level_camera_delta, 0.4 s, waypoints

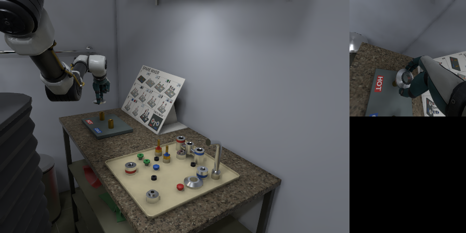R -365 379 1189, 0 100 0, -20 0 98, 59, tips 15 9 125, 24 83 125, 6 83 125, -10 43 56, -22 42 51. Base. Camera 512, 2 36 93, 100 -5 0

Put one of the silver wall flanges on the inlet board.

R509541499500502500485t500512500i499494500m500495499r500500500l500500500 B500500500
